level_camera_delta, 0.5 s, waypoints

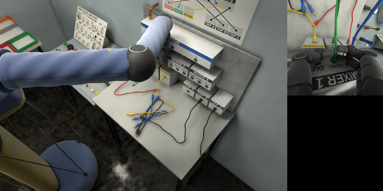R 16 939 984, -18 94 28, -76 -31 57, 7, tips 0 -16 158, 15 12 160, -15 13 160. Base. Camera 1961, -5 80 60, 100 6 0

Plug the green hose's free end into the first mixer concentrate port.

R499499500500500500512t500495500i500509500m500506500 B500500500
